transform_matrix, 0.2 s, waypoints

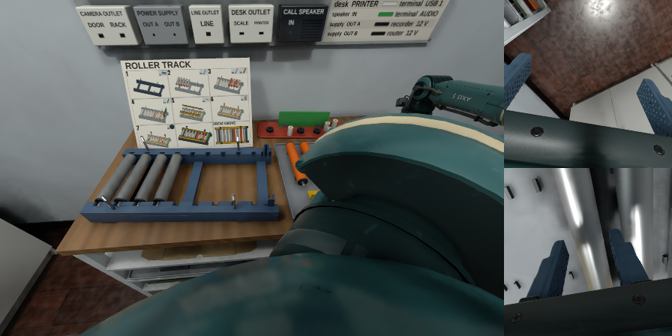R 45 -726 46, 0 0 -100, -71 -71 0, 43. L 433 341 256, 0 0 -100, 0 100 0, 110. Base. Head -50 45. Camera 82 -62 454, 46 -53 -71, -76 -65 0
right matrix: 0.708 -0.706 0.002 0.045 -0.706 -0.708 0.003 -0.726 -0.001 -0.003 -1.000 0.046; gripper: 0.043
left matrix: -1.000 0.002 0.000 0.433 0.002 1.000 -0.001 0.341 0.000 -0.001 -1.000 0.256; gripper: 0.110
base: 0.000 0.000 0.000
head: -0.864 0.792

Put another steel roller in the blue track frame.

right matrix: 0.709 -0.706 0.001 0.046 -0.706 -0.709 0.002 -0.727 0.000 -0.002 -1.000 0.028
left matrix: -1.000 0.002 0.001 0.433 0.002 1.000 -0.001 0.340 -0.001 -0.001 -1.000 0.257
head: -0.863 0.791
